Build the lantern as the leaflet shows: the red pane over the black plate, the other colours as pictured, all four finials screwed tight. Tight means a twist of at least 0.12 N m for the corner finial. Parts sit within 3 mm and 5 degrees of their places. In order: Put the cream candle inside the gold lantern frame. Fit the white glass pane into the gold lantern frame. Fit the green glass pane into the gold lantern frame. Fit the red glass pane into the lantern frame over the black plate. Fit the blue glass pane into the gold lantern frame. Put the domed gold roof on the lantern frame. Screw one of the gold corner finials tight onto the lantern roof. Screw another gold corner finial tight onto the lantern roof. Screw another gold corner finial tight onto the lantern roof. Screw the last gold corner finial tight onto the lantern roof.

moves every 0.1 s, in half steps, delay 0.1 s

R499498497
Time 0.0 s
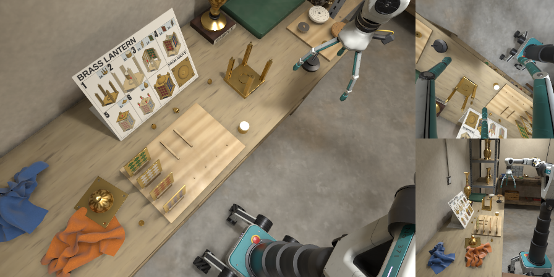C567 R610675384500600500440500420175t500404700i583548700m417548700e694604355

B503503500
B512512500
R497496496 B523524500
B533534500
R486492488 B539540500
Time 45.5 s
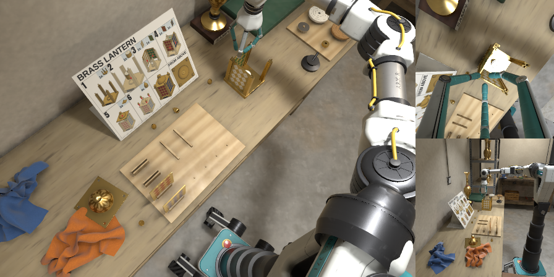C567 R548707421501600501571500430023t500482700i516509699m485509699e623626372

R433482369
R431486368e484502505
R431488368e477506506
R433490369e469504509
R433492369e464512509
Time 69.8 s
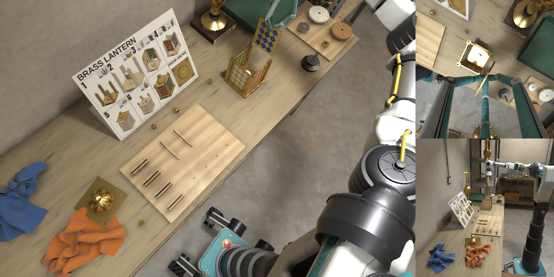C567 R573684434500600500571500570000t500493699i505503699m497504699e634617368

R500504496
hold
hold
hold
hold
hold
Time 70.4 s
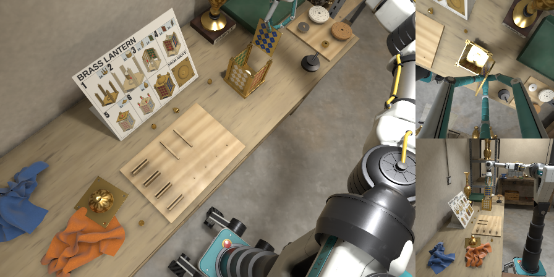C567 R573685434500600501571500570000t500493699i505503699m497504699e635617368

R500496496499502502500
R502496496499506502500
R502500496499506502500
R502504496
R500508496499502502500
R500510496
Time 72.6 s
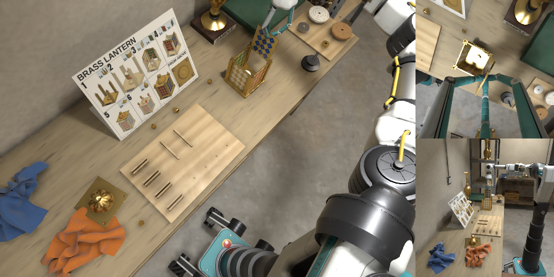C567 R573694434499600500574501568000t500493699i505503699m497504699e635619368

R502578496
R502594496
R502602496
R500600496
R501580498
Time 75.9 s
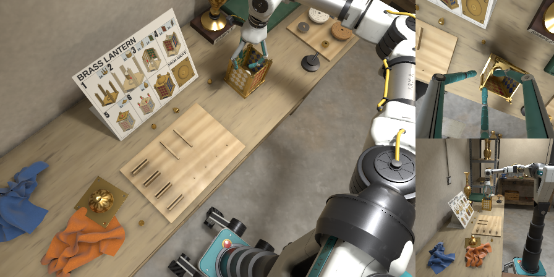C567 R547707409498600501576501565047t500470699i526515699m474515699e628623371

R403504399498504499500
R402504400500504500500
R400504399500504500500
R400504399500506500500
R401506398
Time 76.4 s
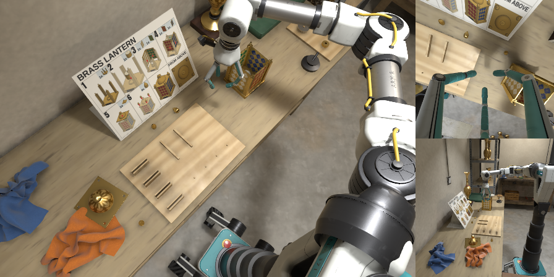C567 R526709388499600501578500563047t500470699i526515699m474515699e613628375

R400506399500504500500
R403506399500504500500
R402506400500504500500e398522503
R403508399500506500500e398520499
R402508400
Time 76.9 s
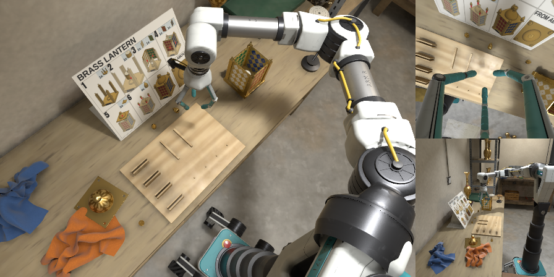C567 R505711367499600501580500560047t500470699i526515699m474515699e591633376

R402510400500504500500
R400510399500504500500
R403510399500504500500
R403510399502506501500
R402510400
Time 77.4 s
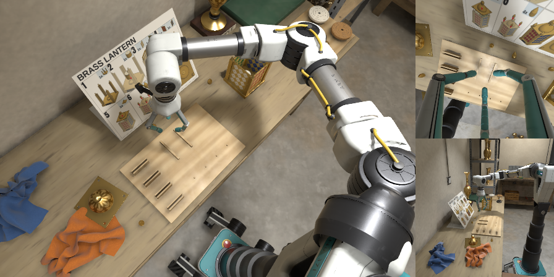C567 R484713346500600500582500557047t500470699i526515699m474515699e566639372

R402512400499504502500
R402514400499504502500
R402514400499504502500
R403514399502504501500
R402514400502504501500
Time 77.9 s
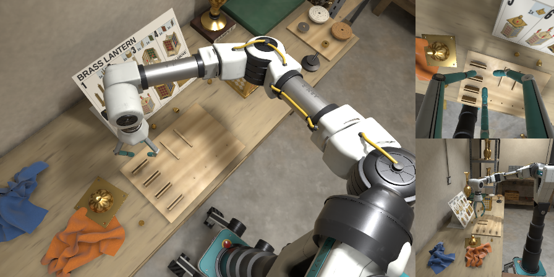C567 R463717326500600500584500554047t500470699i526515699m474515699e542642360

R403516399502504501500
R404516401499504502500
R404518401499504502500
R406522405499504502500
R419526415
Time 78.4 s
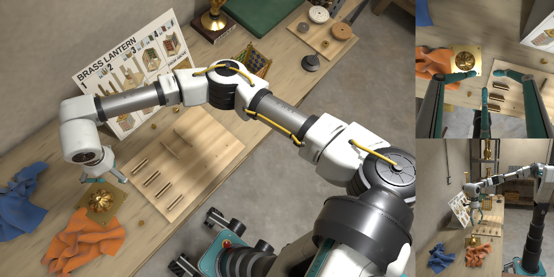C567 R442720305501600500586499552047t500470699i526515699m474515699e521644340

R439528434502502501500
R464526460501502503500
R485522481
R496516496
R501510498
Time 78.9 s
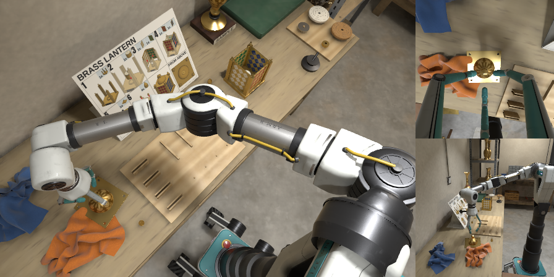C567 R432726294500600500586499550047t500470699i526515699m474515699e514645330

hold
hold
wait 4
R501498498
hold
hold
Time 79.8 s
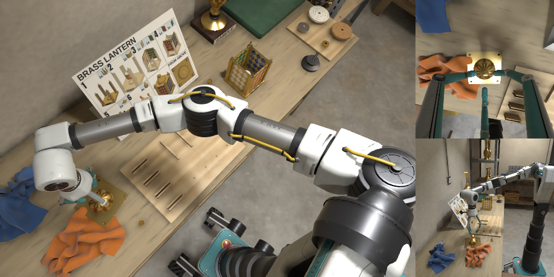C567 R432727295500600500586500550047t500470699i526515699m474515699e514645330

R503520495
R504542493
R504556491
R501552494500498500500
R500534496
R501518498
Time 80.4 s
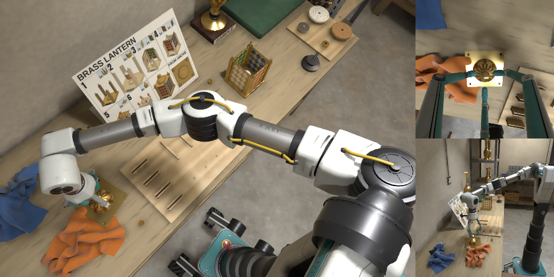C567 R432736294500600500586500551047t500470699i526515699m474515699e514650327

hold
hold
hold
Rt500502500i498499500m502499500
Rt500504500i496498500m504498500
Rt500504500i496498500m504498500
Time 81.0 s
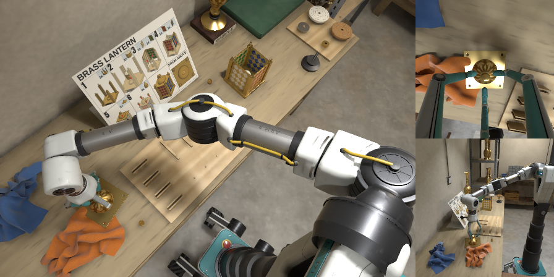C567 R432738294500600500586500551044t500471699i525515699m475514699e514650327

Rt500504500i496498500m504498500
Rt500504500i496498500m504497500
Rt500504500i496498500m504497500
Rt500504500i496498500m504498500
Rt500504500i496497500m504498500
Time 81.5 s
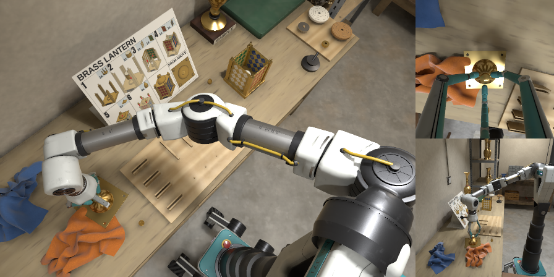C567 R432738294500600500586500551030t500478699i518511699m482510699e514650327

Rt500504500m504498500
Rt500504500i501500500m504498500
Rt500499500m504498500
Rt500505499i492495498m507496498
Rt500514495i481489493m516490493
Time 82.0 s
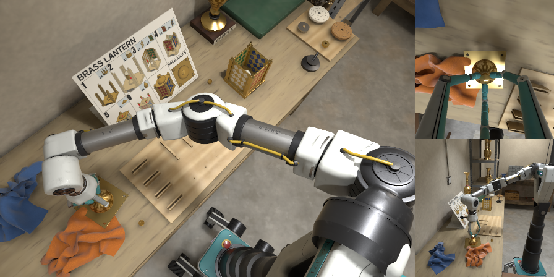C567 R433738294500600500586500551024t500481700i518510699m486508700e514650327

Rt500518494i478488492m519488491
Rt500519493i476486490m523487489
Ri476485489m523486489
Rt500519493i475484489m524486489
R501496498i474484489
R503492499t500520493i474483488m525485488
R504488504i473483488m526485488
R509486513t500521492i473482487m526485487
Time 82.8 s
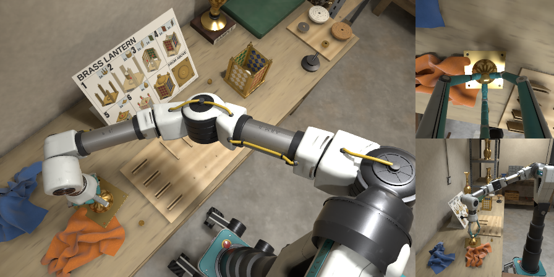C567 R433738294500600500586500551020t500484698i515509699m487507699e515650328

R514484522t500524491i469481485m530483485
R517484529t500525490i467479484m532481484
R518480527
R518480527
R514482518
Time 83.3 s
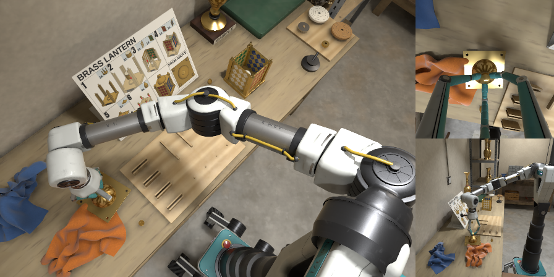C567 R436735299500600500586500551019t500484698i516509699m488507699e518649334

R508488511
R504492502
hold
hold
R493498483
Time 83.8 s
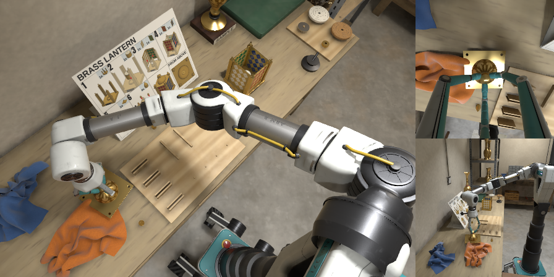C567 R437734302500600500586500551019t500484698i516509699m488507699e519649335

R483500467
R475502452
R473504446
R476508453
R481512462
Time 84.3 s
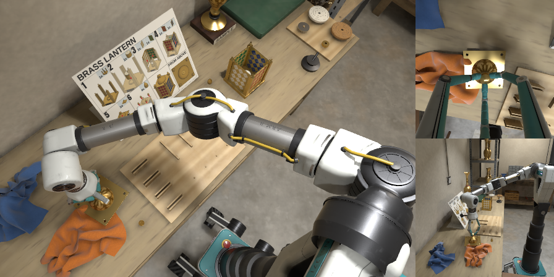C567 R432735294500600500586500551019t500484698i516509699m488507699e514649327

R487512476
R495508487
R500504496
hold
hold
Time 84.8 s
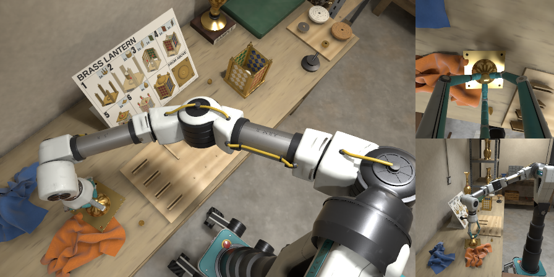C567 R431738291500600500586500551019t500484698i516509699m488507699e512650324

hold
R502486496i467478483m531481483
R502474496
R501464498
R501460498
R502460501
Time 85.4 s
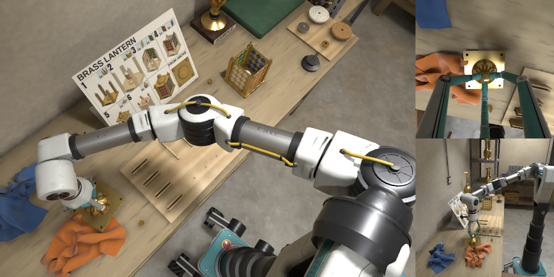C567 R431733291500600500586500551019t500484698i516509699m488507699e512648326

R504462502
R504464504
R504466504
R504472502
hold
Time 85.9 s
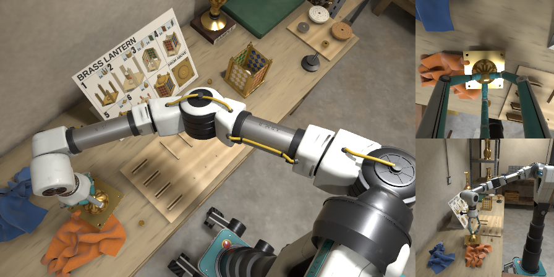C567 R431727292500600500586500551019t500484698i516509699m488507699e513645328

hold
hold
hold
R499510493
R498526490
R496540489
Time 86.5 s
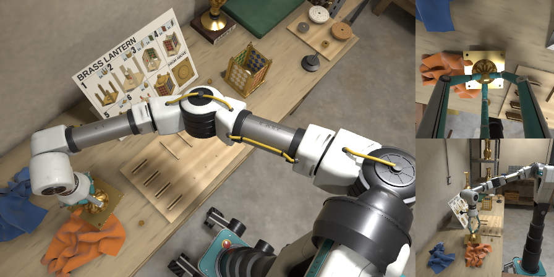C567 R431728292500600500586500551019t500484698i516509699m488507699e513645328

R495542491500502500500
R497538492
R501534494
R502524496
R501516498t500518494i474483488m523485489
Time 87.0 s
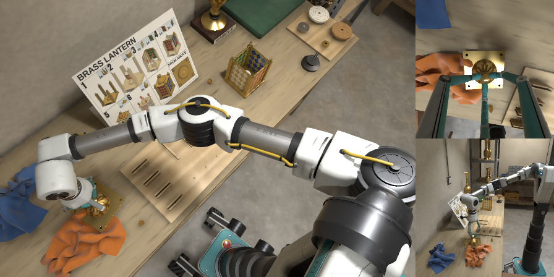C567 R431737291500600500586500550019t500484698i516509699m488507699e512649324

Rt500506498i491494497m508495497
Rt500499500i501500500m500501500
Rt500499500i501501500m499501500
Rt500499500i501501500m499501500
Rt500498500i502501500m499501500
Rt500494500i505503500m494503500
Rt500488500i509505500m488507500
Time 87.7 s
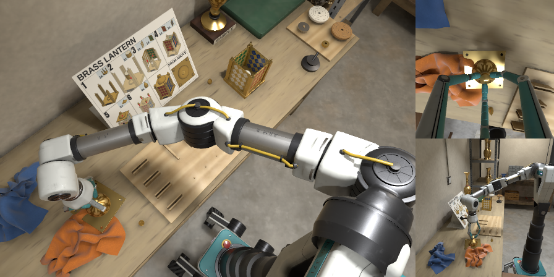C567 R431738291500600500586500550026t500480699i519511699m485509699e512649324

Rt500489501i509505500m488507500
Rt500493501
hold
hold
R502496496m499500500
R502486496
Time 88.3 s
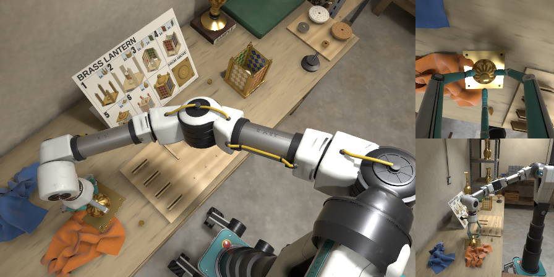C567 R431738291500600500586500550052t500468700i529516699m472516699e512649324

R501474498
R501460498
R501454498
R501464498
R501480498
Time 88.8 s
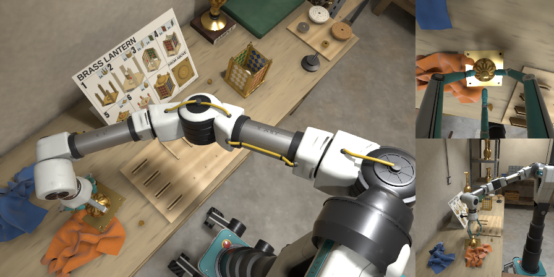C567 R431731291500600500586500550053t500468700i529516699m471516699e512646326

hold
hold
hold
B501504500
B502516500
